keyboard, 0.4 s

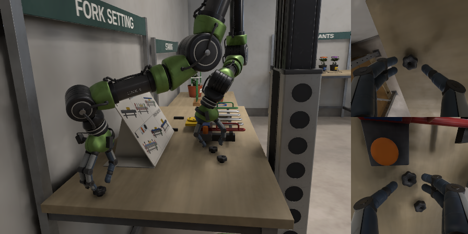R 130 352 984, 17 98 0, 98 -17 -6, 47, tips 0 -33 146, 12 32 147, -12 32 147. L -230 353 690, -8 99 -15, 48 17 86, 47, tips 0 33 145, 12 -32 146, -12 -32 147. Base. Camera 396, -1 24 97, 100 4 0

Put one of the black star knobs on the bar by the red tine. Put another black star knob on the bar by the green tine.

R> f12 s1 L> f11 w1
